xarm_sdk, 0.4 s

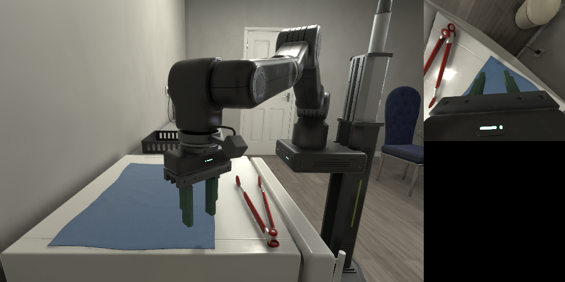R 531 588 907, 0 0 -100, 76 65 0, 41. Camera 515 920 1124, -1 -97 -24, -100 1 1
arm.set_servo_cartesian([531.4, 587.7, 907.2, 180.0, -0.3, 130.6])
arm.set_gripper_position(316)

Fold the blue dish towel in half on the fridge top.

arm.set_servo_cartesian([532.0, 588.0, 893.6, 180.0, -0.3, 130.6])
